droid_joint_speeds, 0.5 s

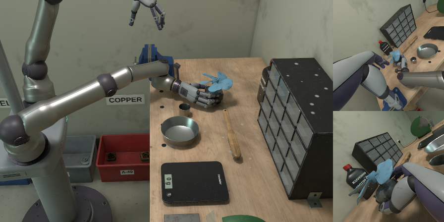R joints -26 84 28 74 -64 -2, 816 -27 51, 97 6 -23, 8 -99 9, 72, tips 14 7 137, 26 93 138, 5 96 138, -15 91 133. L joints -32 23 63 -22 68 8, 541 110 332, 0 0 -100, -93 38 0, 106, tips 17 12 136, 28 -115 137, 5 -116 138, -18 -116 134. Camera 445 -1149 896, 11 77 -63, 99 -14 0

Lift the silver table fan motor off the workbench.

[0.00, -0.01, 0.01, 0.01, 0.00, -0.01, 0.46, 0.003, 0.000, 0.001, 0.000, 0.000, 0.000, 0.000, 0.000, 0.000, 0.000, 0.000, 0.000, 0.00, 0.00, 0.00, 0.00, 0.00, 0.00, 0.00, 0.000, 0.000, 0.000, 0.000, 0.000, 0.000, 0.000, 0.000, 0.000, 0.000, 0.000, 0.000]
